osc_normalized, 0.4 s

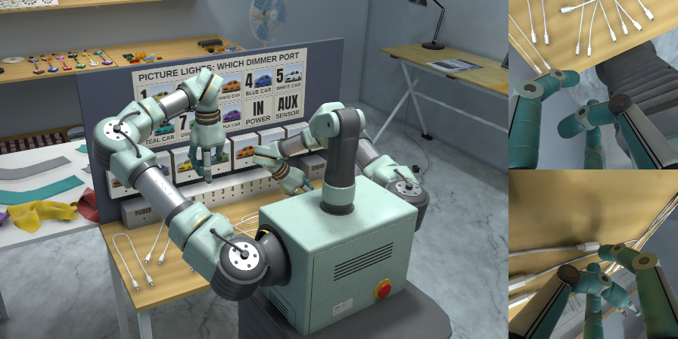R 530 -336 31, -26 -62 -74, -29 -69 67, 23, tips 0 28 102, 13 8 146, -14 8 146. L 445 79 287, 0 0 -100, 0 -100 0, 38, tips 0 -28 102, 23 -13 147, -23 -13 146. Base. Camera -627 583 924, 76 -45 -47, -51 -86 0

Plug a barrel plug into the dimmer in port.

[0.001, 0.000, 0.032, 0.000, 0.000, 0.000, 0.70, 0.000, 0.001, 0.006, 0.000, 0.000, 0.000, 0.006, -0.003, -0.002, 0.000, 0.000, 0.000, 0.000, 0.000, 0.000, 0.46, 0.000, 0.000, 0.000, 0.000, 0.000, 0.000, 0.000, 0.000, 0.000, 0.000, 0.000, 0.000]
